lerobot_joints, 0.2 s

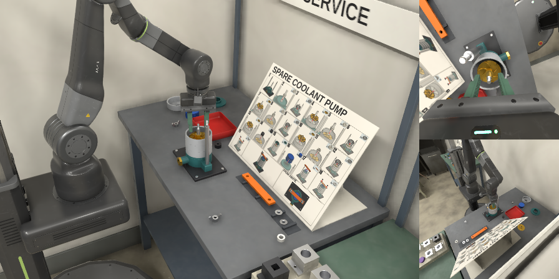R joints -10 27 102 0 51 -60, 464 5 143, 0 0 -100, -94 35 0, 40. Torso joints 466. Base. Camera -43 -1059 873, 38 74 -55, 89 -46 0
{"j1.pos": -10.0, "j2.pos": 26.7, "j3.pos": 102.4, "j4.pos": 0.1, "j5.pos": 50.7, "j6.pos": -59.9, "grip.pos": 36, "t1.pos": 465.8, "forward.pos": 0.0, "left.pos": 0.0, "turn_left.pos": 0.0}

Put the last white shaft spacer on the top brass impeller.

{"j1.pos": -8.5, "j2.pos": 22.3, "j3.pos": 99.1, "j4.pos": 0.1, "j5.pos": 58.4, "j6.pos": -60.9, "grip.pos": 36, "t1.pos": 465.8, "forward.pos": 0.0, "left.pos": -0.1, "turn_left.pos": 0.0}
